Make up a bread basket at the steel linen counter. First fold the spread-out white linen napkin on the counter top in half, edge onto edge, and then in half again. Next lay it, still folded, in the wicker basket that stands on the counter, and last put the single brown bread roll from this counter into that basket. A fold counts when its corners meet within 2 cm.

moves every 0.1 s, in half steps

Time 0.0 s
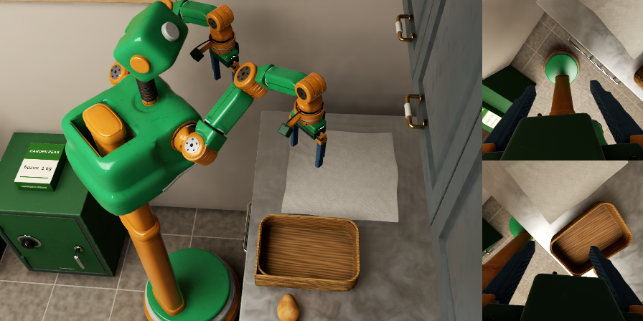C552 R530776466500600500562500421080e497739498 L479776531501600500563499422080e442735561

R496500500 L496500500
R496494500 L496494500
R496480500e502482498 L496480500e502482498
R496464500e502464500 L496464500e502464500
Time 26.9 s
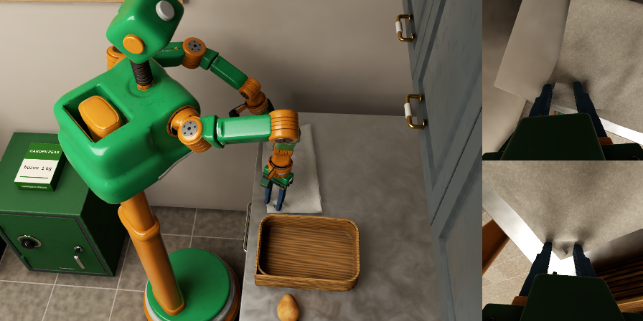C552 R508849475486597482580500440031e515745464 L511848549526596510536500407031e453772563

R499504488 L493500514
R499504488 L493500512
hold
hold
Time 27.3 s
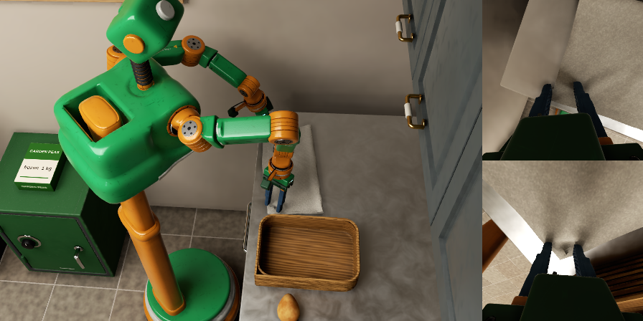C552 R508849474486597482580500440031e515745462 L510848551526596510536500407032e452771565

hold
R498470498498500500500 L498468500
R500440504500500500500 L498438500
R509446530506498496500 L494446500500508498500
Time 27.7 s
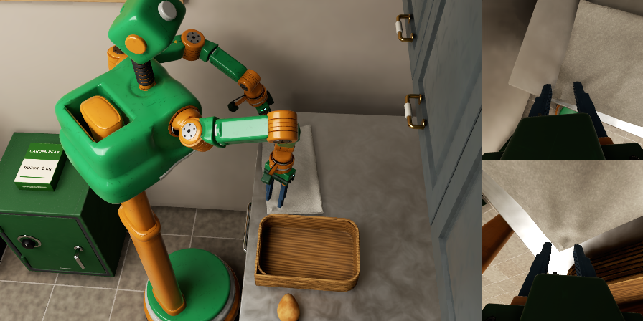C552 R509843474486598483580500440031e513740459 L511842551526596510536500407032e452767568

R519466557510494492500 L490468500500518496500
R530482580514492491500 L492486502498526494500
R540494590519492489500 L496496504498530492500
R542498592521492489500 L496500502498530494500
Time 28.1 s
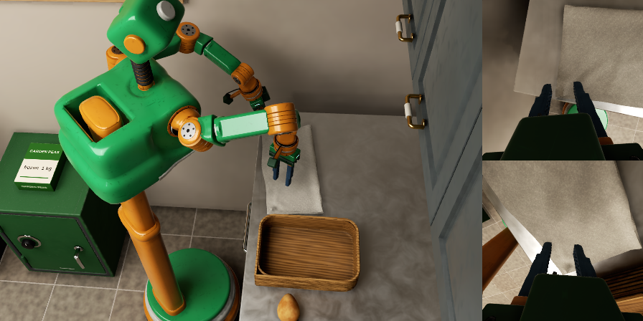C552 R517838492495600494583501445031e513738464 L510837551532595503516498401032e449765574

R542498594521490489500 L494500498498530494500e485494519
R542498594523490487500 L492498498498530492500
R542496594523492487500 L492498498498532492500
R540494590521492487500e502514540 L492500500498532494500
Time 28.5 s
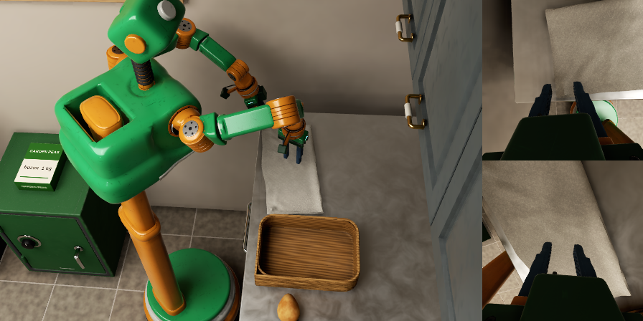C552 R526838513502600508587502451031e515741472 L509837551537593494491497400032e445764578

R527496561516494491500e499504532 L494500500500528494500
R511496527e499502514 L494500500500516496500
hold
hold
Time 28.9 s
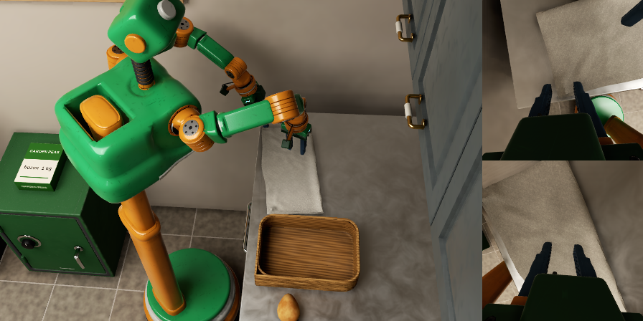C552 R529837518504599513588503453031e514742476 L508837551539592490481497402032e443765580

L498500498500500500500
L498500500
hold
R494498494502500500508 L496500502500500500540
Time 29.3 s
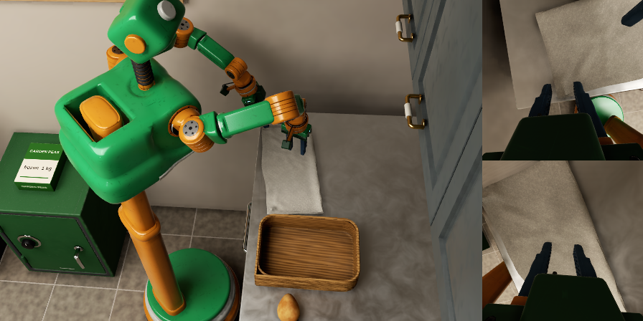C552 R529837518505599514588503453031e514742476 L509837551539592490481497402032e443765580

R482492457510500502500 L496500500500504498500
R466482418520498507500e492496379 L496498498500508498500
R457478402524496509500 L496498494500510498500
R459480400522498509500 L496498494500510498500
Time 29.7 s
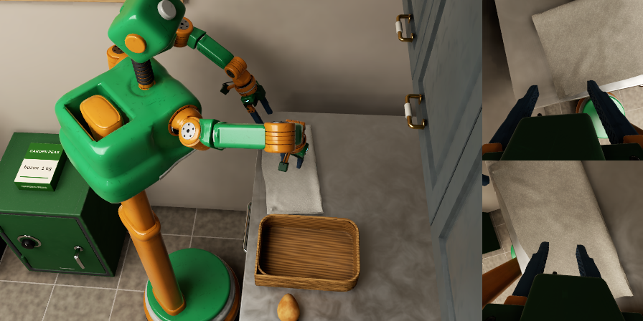C552 R523833501500596529588514455039e511741452 L509837550539591488475497403072e443765580

R463488426516498509500 L496500498500506498500
R468494458512496509500e457534432 L496500502500504498500
R473494471508496506500e475488475 L498500504500504498500
R478492465506496504500
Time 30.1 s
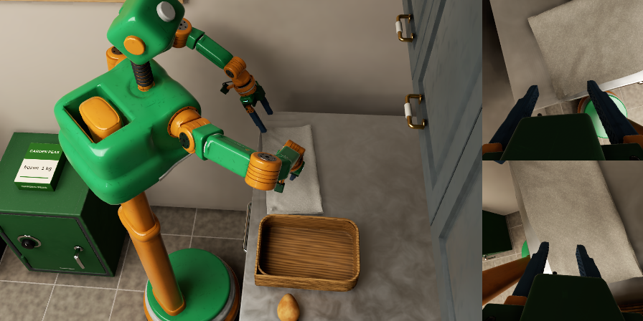C552 R517832491494592539588523459039e501746434 L509837550540591486472498404072e442765581

R482490459506498504500 L496500500500504500500
R486490463508500502500 L496500496500506498500
R491492476508498502500 L496498496500508498500
R505500522504496498500 L496498496500508498500
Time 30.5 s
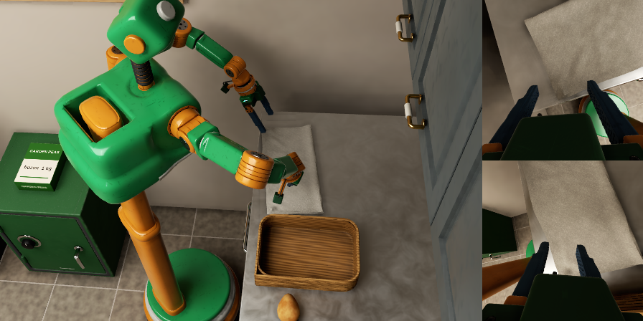C552 R516830486491589544589527462039e497741431 L508837550540590484467498406072e442765581

R519508573498494496500e524586501 L498500498500508498500
R530508585494498492500e514650499 L498502502500508498500e502502498
R539506574494504490500e503664520 L498500502498508498500e498500502
R537508572494504490500 L496498498498508498500
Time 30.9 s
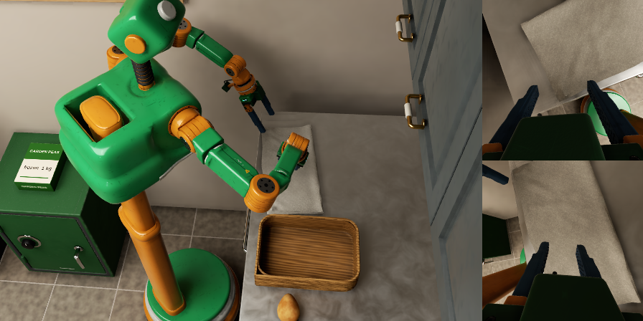C552 R522832503495591541590521463039e500768433 L509837550540590481461498408072e441765582

R534510584495502488500 L494500496500508498500
R537508598495500488500 L496500496500508498500
R539508602493500488500 L496500498500508498500
R541510602493500486500 L496500500500510496500
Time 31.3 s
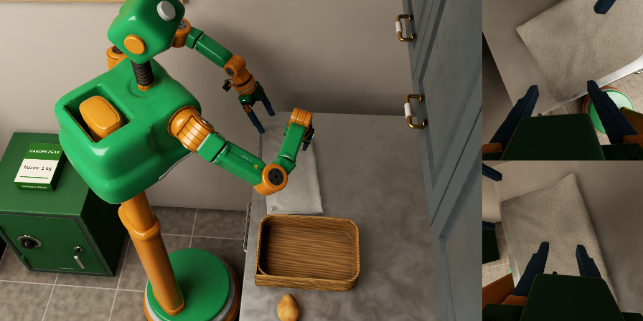C552 R531835524502593536592512463039e506785455 L508837549540589479455499411072e441766582

R541508602495500486500 L496500498498510496500
R539508602495500486500 L496498496498510498500
R539508602495500486500 L496498496500510498500
R538508594495500486500 L496500496500508498500
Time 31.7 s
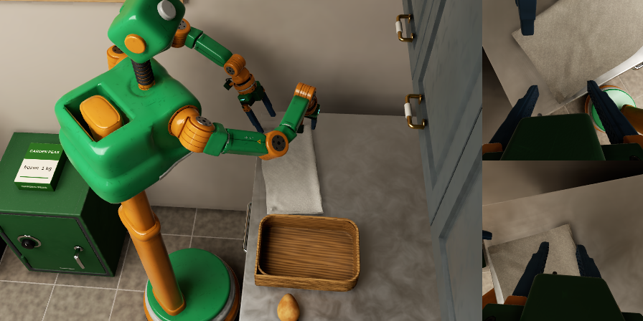C552 R540837547509595531593503463039e508784481 L508837548540588476449500414072e440766582

R521504555 L496500498
R505498516
hold
hold
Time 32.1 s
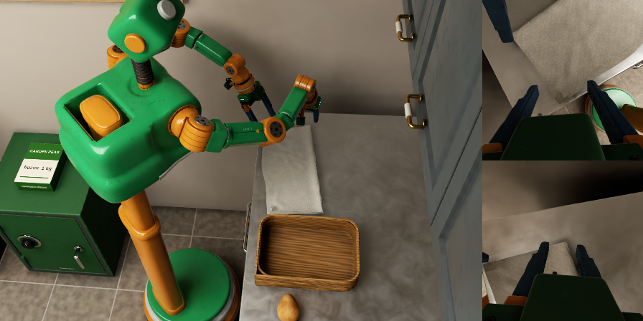C552 R542837551512595530593500463039e506781490 L508837548540588476448500415072e440767582

hold
hold
hold
L498500498
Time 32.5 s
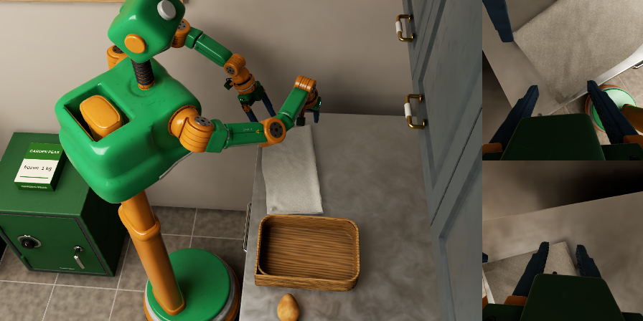C552 R542838551512594530593500463039e506781490 L508837548540588476448500415072e440767582

L498500498
hold
hold
hold
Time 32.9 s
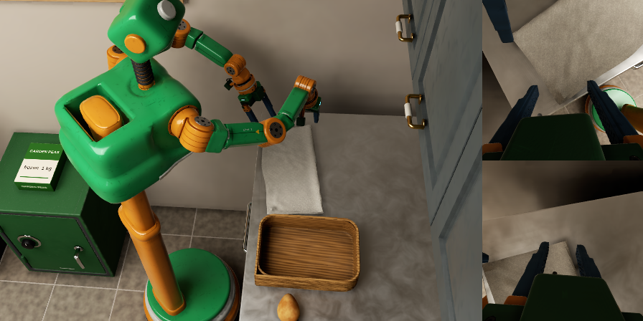C552 R542838551512594530593500463039e506781490 L509837548540588476448500415072e440767582

R498520496 L496520498500502500500
R500540492 L496540498
R498542492500502498500 L496542498
R498536496 L496534498
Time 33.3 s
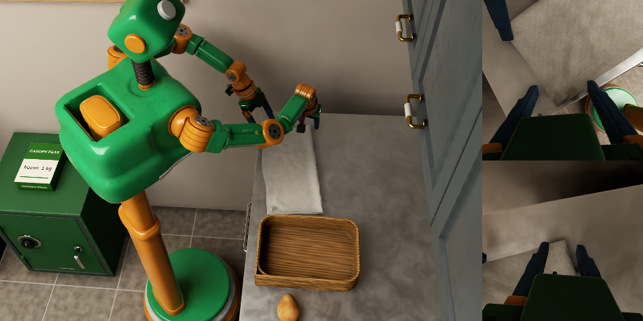C552 R543845550513594530593499462039e505783491 L508845548539588475447500415072e441771580

R496530498 L496526498
R496522498 L496522500
R496510498 L496512500
R496508496 L496508500
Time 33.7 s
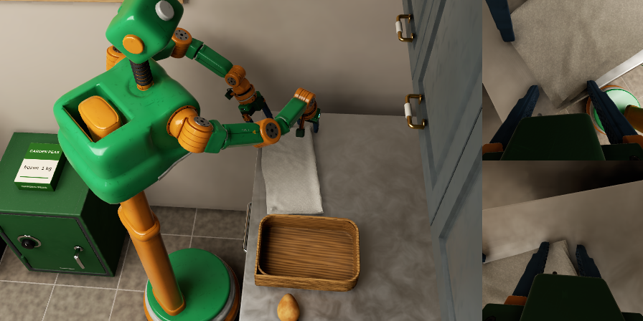C552 R542849550513594531593500462039e504783492 L508848548541588475447500415071e441774579

hold
hold
R498506498498500500492 L496506500500502502492
R498506500
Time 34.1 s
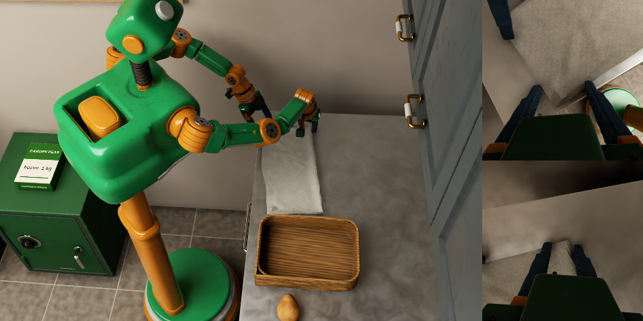C552 R542849550513594531593500462032e504783492 L508848548540588475447500415063e441774579

R498506500498500500492 L498506498500500500492
R496506500
R496506500498500500492 L502506500500500502492
R494506500
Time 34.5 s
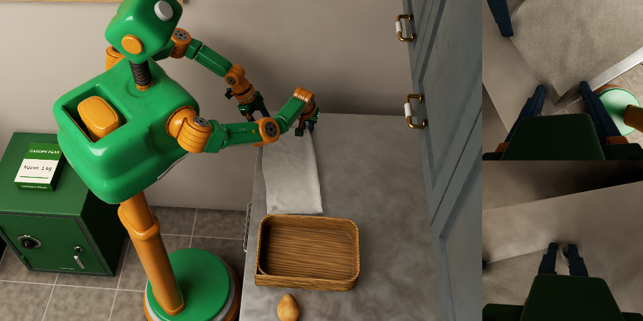C552 R542849551512594531593500462016e503783493 L508848548541588475447500415050e441774579

R494506500500500500493 L502506498500500502492
R494506500
R496506500498500500497 L504506496500500500492
R494506500
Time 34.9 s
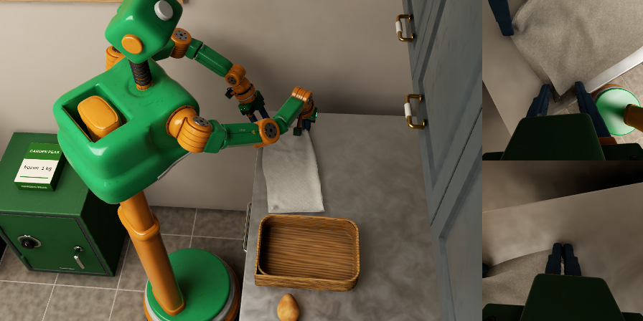C552 R540849551513594530593500462004e503784493 L508848549540588475447500415036e441774579

R494506500500500500497 L504506494500500500492
R496506500
R496506500 L506506496500500500492
R494506500 L508506496
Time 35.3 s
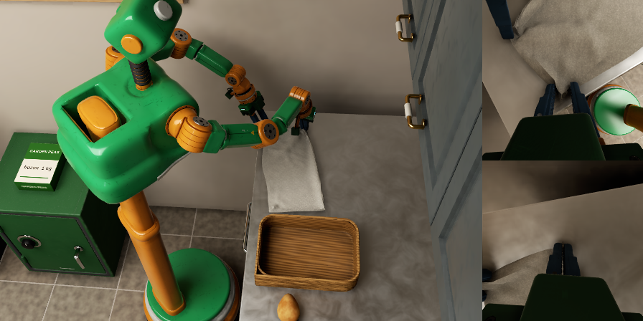C552 R539849552513594531593499462002e503785492 L508848548540588475447500415022e441774578

R496506500 L508506498500500500492
R496506500
R496506500 L506506496500500500494
R496506500
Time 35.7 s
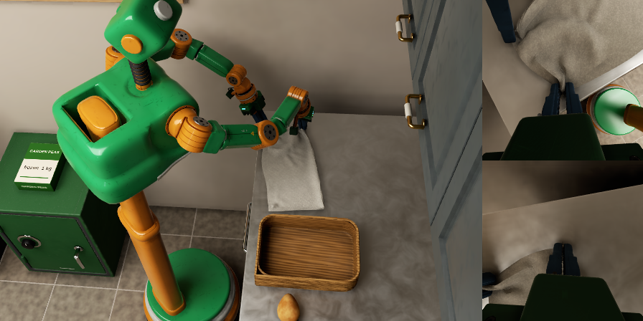C552 R538849552513594531593499462002e503785492 L509848548540588475447500415008e442774578

L506506496500500500497
hold
L504504496500500500497
hold
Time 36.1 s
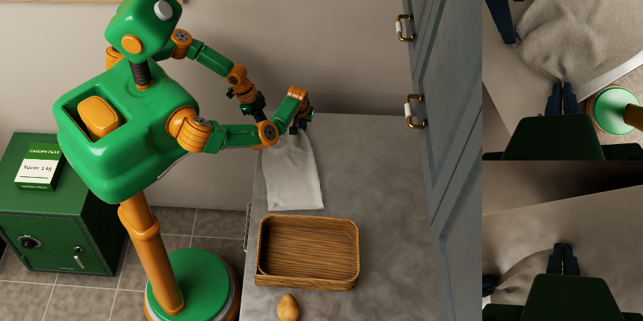C552 R538849552513594531593499462002e503785492 L509848548539589476447500415003e442774578

hold
R504460502502500498500 L508460502500500498500
R508416506506500498500 L512416509502500498500e501444522
R506394506508500498500 L507396512504500500500
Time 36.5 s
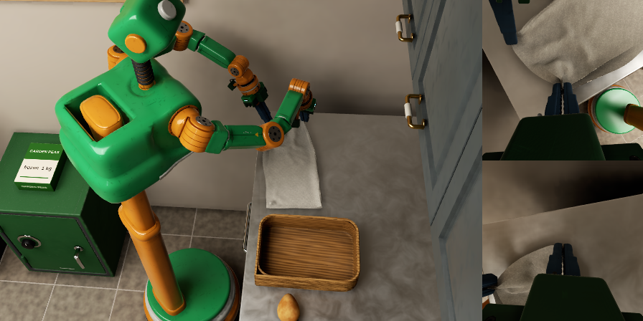C552 R540837554514593533593500462002e505784489 L512837550540589477447502415003e442768580

R502390508508500496500 L501392512
R500390510508500496500 L501390512502498500500
R502390510508500496500 L503392514504498500500
R506392510508498496500 L505394514504500500500
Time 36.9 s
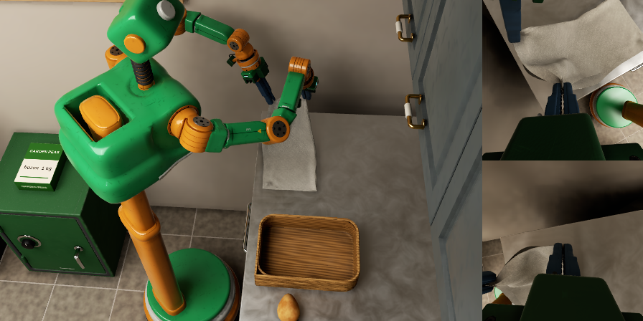C552 R540816556516591538592499462002e509777488 L512816553540589479448504415003e441755583

R508394510508498496500 L507396512e500446494
R506392510508500498500 L507394512504500500500
R504392510508500496500 L505392512
R504392510508500496500 L505392512504498498500
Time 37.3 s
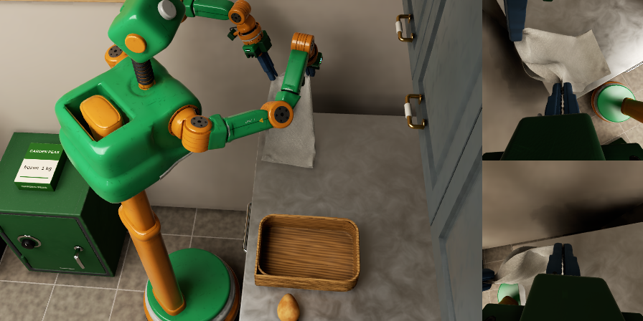C552 R543790558518588544593500462002e511765492 L514790556540590482448505415003e441744581

R504390510510500496500 L505392514504498498500
R502392510510500494500 L505394514504498498500
R502400508508500494500 L505402512504500498500
R502438504 L502438506
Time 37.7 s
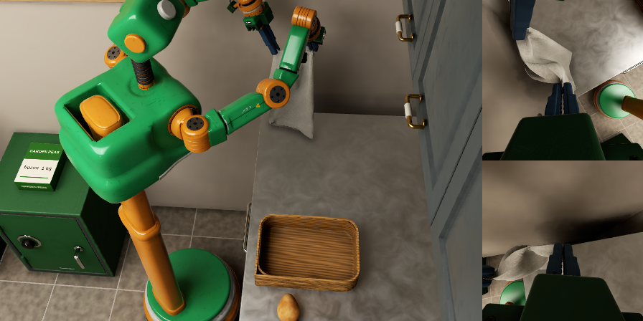C552 R544770560520585549593500463002e509750496 L516770559540590484448508415003e444734573

hold
R496498500
R496500500 L496500502
hold
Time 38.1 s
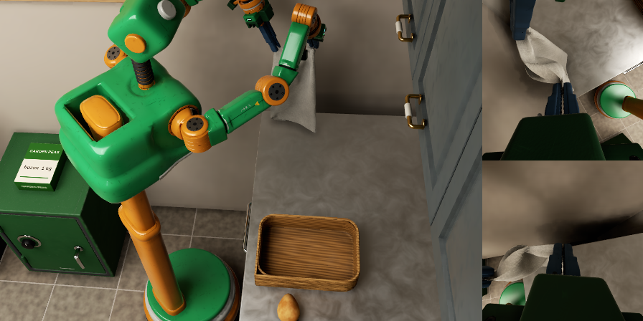C552 R544767561520585549593500462002e509748497 L516767559540590484448508415003e444733572

hold
L492498498
R494500496 L492498496
hold
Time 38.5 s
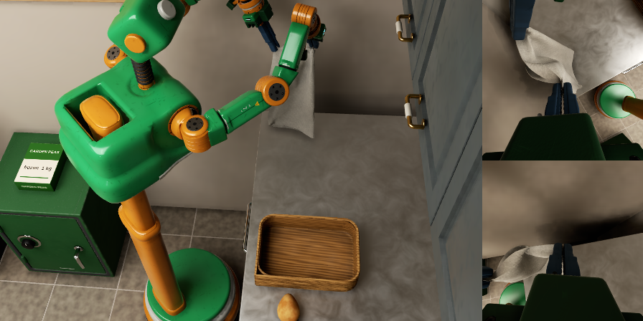C552 R544767560520584550593500462002e509748497 L516767559540590485448508415003e444733572

hold
hold
hold
hold
